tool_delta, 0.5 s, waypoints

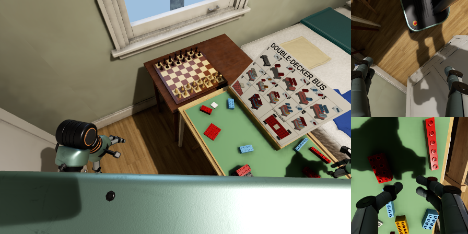R 708 745 116, 0 100 0, 87 0 49, 24, tips 0 -21 145, 12 20 147, -12 20 146. L -253 620 150, 0 100 0, -38 0 -92, 126, tips 0 75 145, 12 -74 147, -12 -74 147. Base. Camera 817, 0 89 46, 100 0 0

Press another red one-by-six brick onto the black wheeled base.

R500500500500500500499t500501500i500500500m500499500 L500500500500500500500 B461441603
